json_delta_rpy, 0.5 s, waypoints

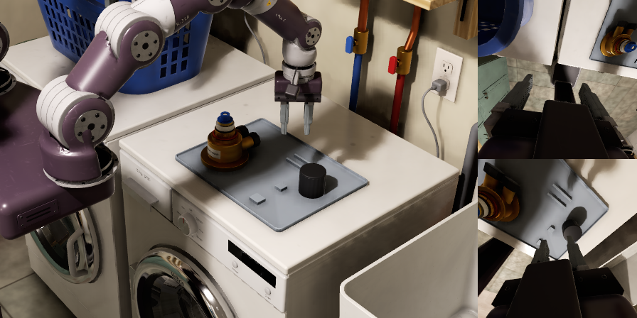R 555 -227 153, 1 -1 -100, 74 -67 1, 38. L 409 183 292, 0 0 -100, 0 -100 0, 94. Base. Camera -493 -1236 1031, 55 62 -55, 76 -65 2

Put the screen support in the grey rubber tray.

{"right": {"position": {"x": -37.4, "y": 121.9, "z": -4.2}, "rotation": {"roll": 0.4, "pitch": 0.7, "yaw": -34.6}}, "left": {"position": {"x": -0.3, "y": 0.7, "z": 0.0}, "rotation": {"roll": -0.1, "pitch": -0.1, "yaw": 0.0}}, "base": {"forward": -0.1, "left": -0.2, "turn_left": 0.0}}
